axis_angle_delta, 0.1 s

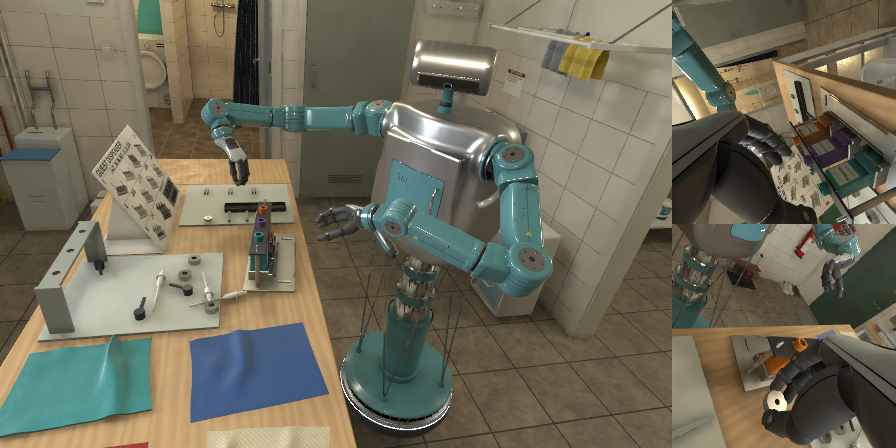R 473 -436 171, 1 -1 -100, -5 100 -1, 18, tips 16 31 124, 24 65 125, 6 63 124. L 465 -5 200, 70 -54 -47, 60 80 -2, 59, tips 15 -10 125, 24 -84 126, 7 -84 126. Base. Camera 1053 694 740, -58 -64 -49, -77 63 8

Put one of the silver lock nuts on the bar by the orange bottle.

right position: -1.0 3.5 0.9; rotation: 0.06 0.00 1.00 9.0; gripper: 0.3; thumb: 0.1 0.7 -0.2; index: -0.1 -0.5 -0.1; middle: 0.0 -0.3 -0.1
left position: 0.0 0.0 0.0; gripper: 5.9; thumb: 0.0 0.0 0.0; index: 0.0 0.0 0.0; middle: 0.0 0.0 0.0
base: 0.0 0.0 0.0
